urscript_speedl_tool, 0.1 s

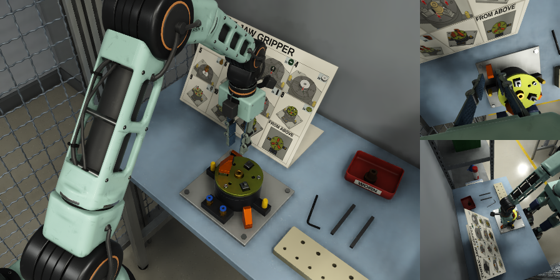R 76 770 692, 0 100 0, 73 0 -68, 32. Base. Camera 867, 0 74 67, 100 -1 0

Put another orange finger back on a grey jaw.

speedl(in_tool([-0.008, 0.005, 0.102, 0.00, 0.00, 0.00]), a=5)
rq_move(196)
set_base([0.000, 0.000, 0.00])
